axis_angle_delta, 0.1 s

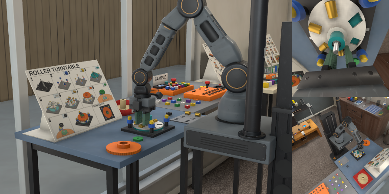R 419 106 47, 0 0 -100, -100 0 0, 24. Base. Camera -470 1409 496, 54 -81 -22, -83 -56 0

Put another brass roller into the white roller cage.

position: 0.0 -0.4 3.7; rotation: 0.00 0.00 1.00 0.7
